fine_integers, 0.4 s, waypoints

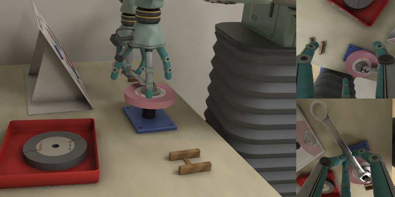R 460 -90 118, 0 0 -100, -76 65 0, 9, tips 0 -5 145, 24 12 146, -5 3 145. L 446 106 168, 0 0 -100, 87 -50 0, 142, tips 0 82 147, 71 -41 146, -71 -41 146. Base. Camera 590 954 493, -17 -90 -40, -99 16 6
45959,-9041,11750,13142,-28501,9,948,0,-548,14492,2444,1232,14590,-455,288,14540,44554,10570,16777,-27192,-15700,-8,14210,0,8199,14690,7062,-4072,14633,-7082,-4085,14629,0,0,0

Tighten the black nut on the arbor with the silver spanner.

45452,-8419,11702,13139,-28498,5,1501,0,1483,13123,-523,-305,12818,2218,-1306,12154,44579,10543,16773,-27194,-15704,-8,14210,0,8189,14695,7102,-4082,14618,-7082,-4074,14617,-7,10,2
